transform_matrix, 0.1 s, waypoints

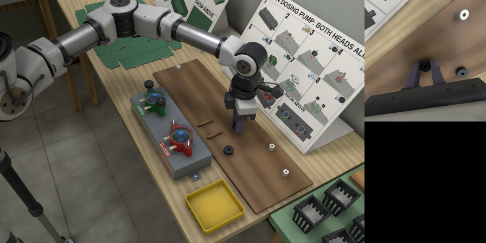R 775 -158 30, 0 0 -100, -37 -93 0, 25. Base. Camera 350 -630 706, 32 60 -73, 89 -46 0
matrix: 0.931 -0.365 -0.004 0.775 -0.365 -0.931 -0.002 -0.158 -0.003 0.003 -1.000 0.030; gripper: 0.025
base: 0.000 0.000 0.000

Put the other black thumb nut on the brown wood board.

matrix: 0.935 -0.354 -0.001 0.775 -0.354 -0.935 -0.002 -0.158 0.000 0.003 -1.000 0.028; gripper: 0.015
